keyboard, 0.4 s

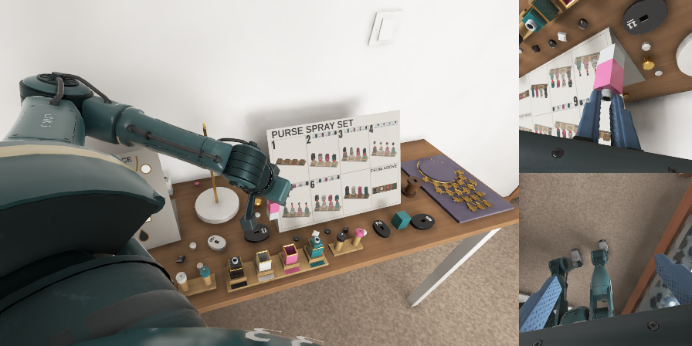R 410 212 10, 0 100 0, 74 0 -67, 110. L 35 441 411, 28 83 47, -86 0 51, 12. Base. Head 42 42. Camera 625, 0 67 74, 100 0 0

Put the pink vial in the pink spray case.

L> x12 B -15 22 -3.9
